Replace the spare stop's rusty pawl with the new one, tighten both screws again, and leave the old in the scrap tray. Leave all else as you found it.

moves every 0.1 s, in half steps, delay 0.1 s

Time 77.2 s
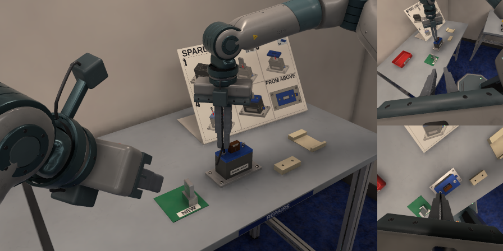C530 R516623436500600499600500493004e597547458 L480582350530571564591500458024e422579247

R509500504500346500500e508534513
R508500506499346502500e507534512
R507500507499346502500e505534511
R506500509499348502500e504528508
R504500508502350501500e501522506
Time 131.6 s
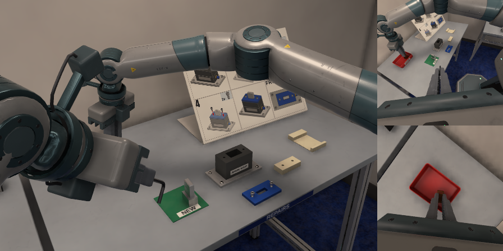C530 R439637453485598509550500587011e535563436 L480580350530571564591500458004e422577248

hold
hold
hold
R504482501
R504456501
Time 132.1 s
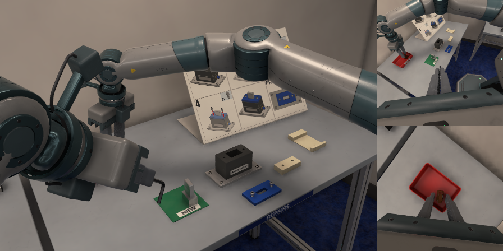C530 R439637453485598509550500587035e535564436 L480580350530571564591500458004e422578248

R512434493500502500500
R527428482498508499500
R550440464498514496500
R579462447494524494500
R599480431494528491500e561454531
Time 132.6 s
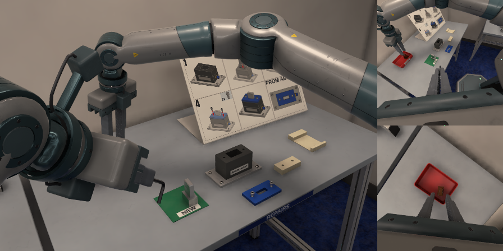C530 R445625448486599509555500583035e541555439 L480580350530571564590500457004e422578248

R610494424492532490500e565458532
R615498421492534490500
R618500420492534490500
R618500420491534492500
R616500419489534491500
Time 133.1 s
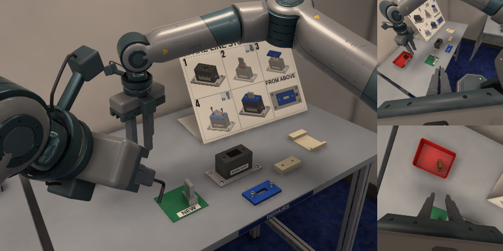C530 R467625433493600507573500569035e555547445 L480580350530571564591500457004e422578248

R615498418488534492500
R615498418489534491500e552474515
R607506422488532492500
R592520434490528493500
R567526451492520494500
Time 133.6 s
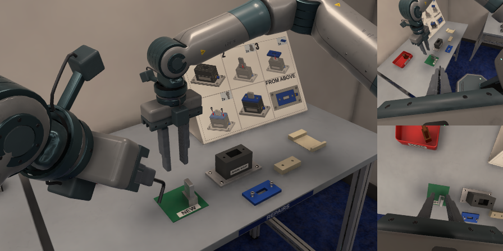C530 R488626417498600501586501551035e567542449 L480580350530571564590500457004e422578248

R539520471
hold
R506502494
hold
hold
R503518499500502500500
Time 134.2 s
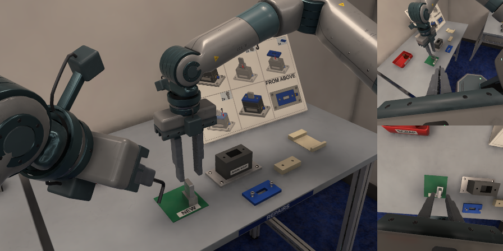C530 R493629414500600499589500546035e568543450 L480580350530571564591500458004e422578248

R500536500
R500552500
R497552501500502500500
R500538500
R501520498
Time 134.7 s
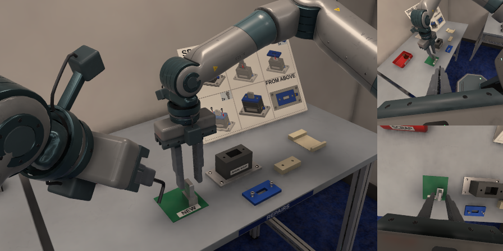C530 R493636414501600499589500545035e566547451 L480580351530571564591500458004e422578248

hold
hold
hold
hold
R503500499500500500464
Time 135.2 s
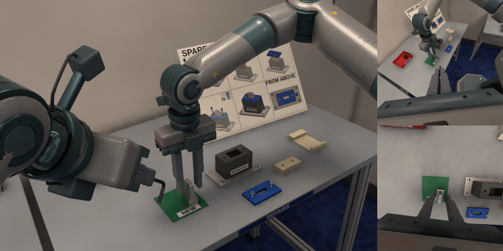C530 R492638414500600499589500545035e566548451 L480580350530571564591500458004e422578248

hold
hold
R503498499
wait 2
R503470499
R503442499
R501416498 L503498499
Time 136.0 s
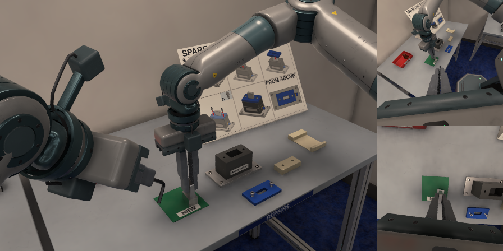C530 R493637414501600499589500545011e566546450 L480580351530571564591500458004e422578248

R501406498e513452487
R507410504502496501500
R516414513500484500500
R537436532500448500500
R557458552500408500500
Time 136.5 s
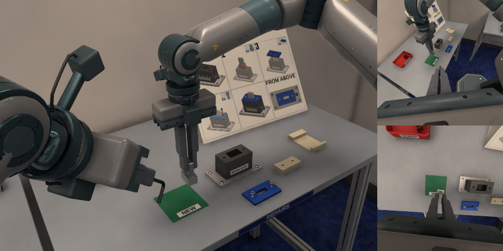C530 R493620415500600499587500549011e571538449 L480580350530571564591500458004e422578248

R574480566500378500500e586536540
R584492575500366500500e595544542
R586496576500364500500e598544537
R586496576500366500500e596546533
R582496576500368500500e594552529
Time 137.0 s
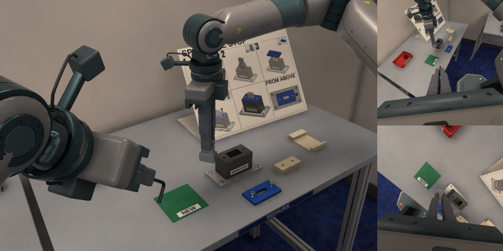C530 R508616428500600500522500598011e591546457 L480580351530571564591500457004e422578248

R578498574501372498500e587552524
R564510559501396498500
R544524542501428498500
R524526521501462498500
R512518508500482500500
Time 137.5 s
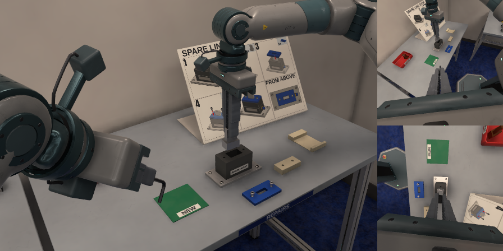C530 R521618439501600500451500587011e604555460 L480580351530571564591500458004e422578248

R504504501500494500500
hold
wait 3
R499498497
R498498496
hold
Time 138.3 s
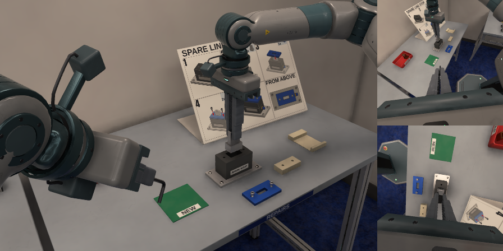C530 R521620440501600500447500585011e605556461 L480580351530571564591500458004e422578248

hold
R501496498
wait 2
R504506501
R506514502500502500500
R509514501
